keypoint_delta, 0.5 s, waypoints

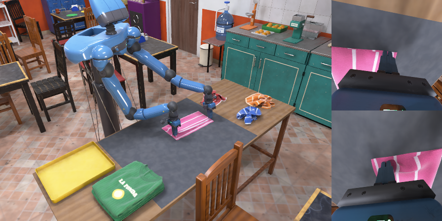R 28 1156 1416, 6 100 -8, -60 10 79, 2. L 313 1154 1614, 13 98 -17, 59 -21 -78, 2. Base. Camera 1981, -2 56 83, 100 3 0

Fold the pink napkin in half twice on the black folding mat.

R503504497494501508499499501 L501503498496501503502499496 B500500500
